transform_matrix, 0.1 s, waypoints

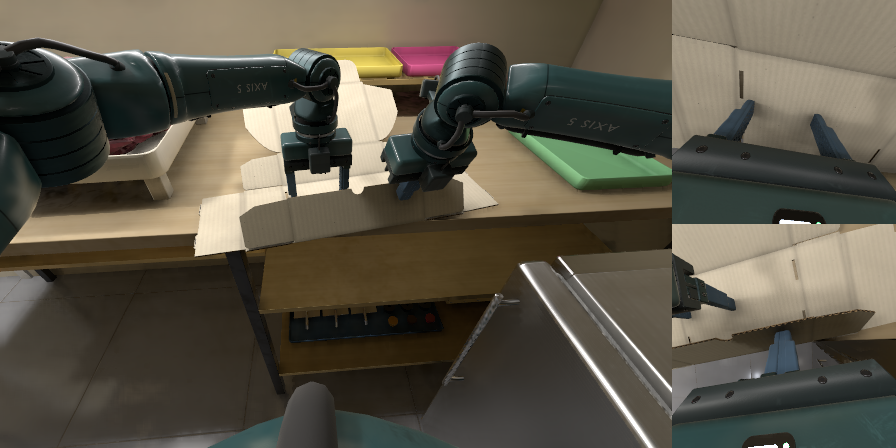R 501 -147 60, 42 7 -91, 17 -99 0, 0. L 559 -6 15, 1 0 -100, 11 -99 0, 80. Base. Head -4 42. Camera 111 -6 345, 74 -5 -67, -7 -100 0
right matrix: 0.893 0.172 0.417 0.501 0.155 -0.985 0.074 -0.147 0.423 -0.001 -0.906 0.060; gripper: 0.000
left matrix: 0.993 0.115 0.008 0.559 0.115 -0.993 -0.001 -0.006 0.008 0.001 -1.000 0.015; gripper: 0.080
base: 0.000 0.000 0.000
head: -0.071 0.732

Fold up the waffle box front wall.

right matrix: 0.895 0.154 0.420 0.519 0.139 -0.988 0.066 -0.145 0.425 -0.001 -0.905 0.047
left matrix: 0.994 0.109 -0.001 0.557 0.109 -0.994 -0.002 -0.004 -0.001 0.002 -1.000 0.003; gripper: 0.090
head: -0.077 0.730
